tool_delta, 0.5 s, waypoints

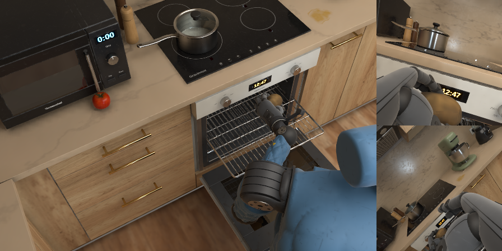R 548 951 790, -96 24 11, 15 15 98, 96, tips 17 -13 122, 29 106 124, 6 107 125, -18 107 121. L 263 1263 1054, 34 55 76, 82 23 -53, 51, tips 17 -14 124, 26 -79 125, 6 -84 125, -15 -75 121. Camera 2115, -4 80 60, 100 5 0

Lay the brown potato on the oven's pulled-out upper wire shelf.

R451508511500500500500 L459512528500500500485t502468493i499519497m500515498r500503499
